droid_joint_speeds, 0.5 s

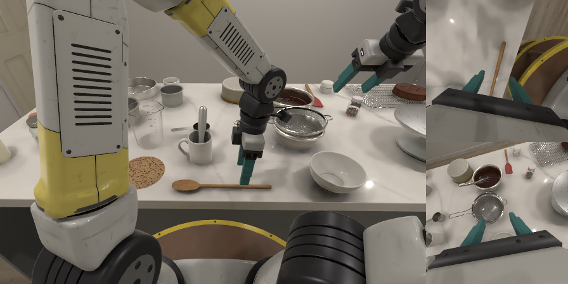R joints -63 -39 -57 117 -51 55 18, 501 -359 275, 57 0 -82, 0 -100 0, 65. L joints -23 20 21 123 -22 50 -30, 389 -79 73, 0 7 -100, -100 0 0, 65. Camera -50 -1 506, 80 1 -60, 1 -100 0

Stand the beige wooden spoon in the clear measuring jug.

[0.00, 0.00, 0.00, 0.00, 0.00, 0.00, 0.00, 0.41, -0.06, 0.19, -0.10, 0.11, -0.19, -0.27, 0.15, 0.41]
